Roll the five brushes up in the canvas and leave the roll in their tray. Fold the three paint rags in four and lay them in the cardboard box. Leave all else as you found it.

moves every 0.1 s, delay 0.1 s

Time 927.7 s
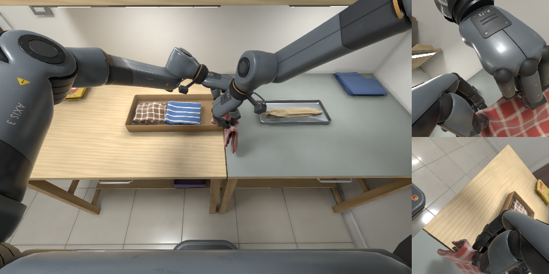C554 R522614347534593514406534503002t516538623i524557624m506557624r486543557e574501296 L521612369535593492407536505002t517460622i525440625m506443624r486457556e432542313 E500554

R519499507500500495500e505501499 L519499506501500495500
R516500505500500496500e506502499 L516500506500500496500
R515501504500500496500e506503499 L515500505500500497500
R515500504500500497500e507503500 L514500505500500497500
R515500504500500497500e510505499 L514500505500499497500
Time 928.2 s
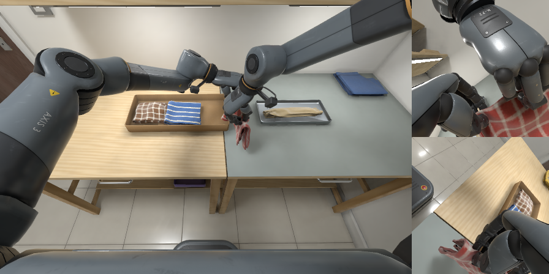C554 R532613351542589515409542503002t516538623i524556624m506557624r486543557e577502296 L531611372543590492410544505002t517460622i525440625m506443624r486457556e440549314 E500554

R515500505500500497500e511506499 L515501505501499497500
R515500504500500497500e511507499 L515500505501500497500
R515499504500500497500e510506499 L514499505500500497500
R515500505500500497500e510507500 L514500505500500497500
R513501505500500497500e509507500 L514500505500500497500
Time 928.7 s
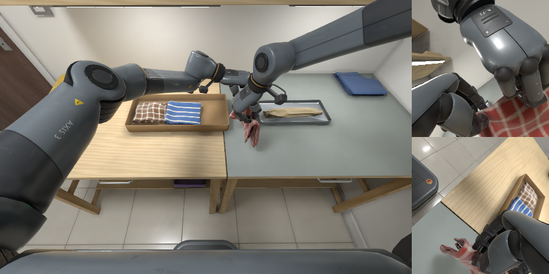C554 R540613353547587515412547503002t516537623i524556624m506557624r486543557e583505295 L538611375548587493413548505002t517459622i525440625m506443624r486457556e448554313 E500554

R508501503500500498500e506505500 L509500503
L503500501
hold
hold
hold
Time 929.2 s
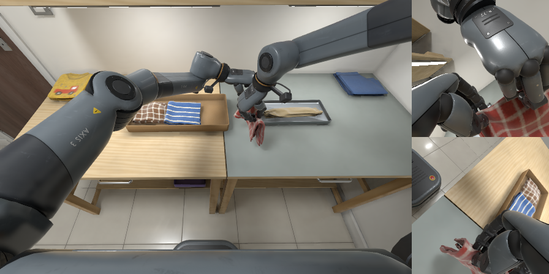C554 R544614355549586515413549503002t516537623i524556624m506556624r486543557e585507295 L542611376550586493414550505002t517459622i525440625m506443624r486457556e454558312 E500554

hold
L501500500
hold
hold
hold
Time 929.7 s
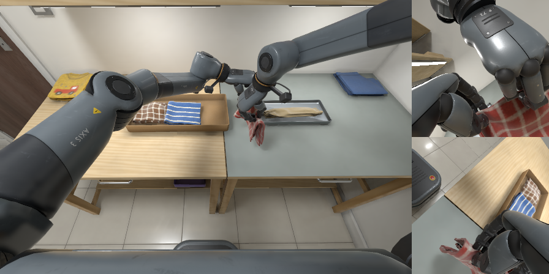C554 R544614355549586515413549503002t516537623i524556624m506556624r486543557e585507295 L543611376550586493414550505002t517459622i525440625m506443624r486457556e454558312 E500554

B502500500
B510500500
B523500500
B537500500
B547500500
